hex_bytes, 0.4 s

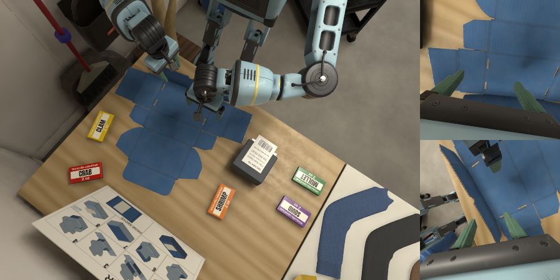R -100 838 495, 20 98 1, -62 13 -78, 61. L 19 893 374, 0 100 -2, -88 1 48, 110. Base. Camera 1766, 4 96 28, 100 -4 0

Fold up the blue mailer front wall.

6F38F86A895C963A7A72D7518A26A6834840AED000800800800
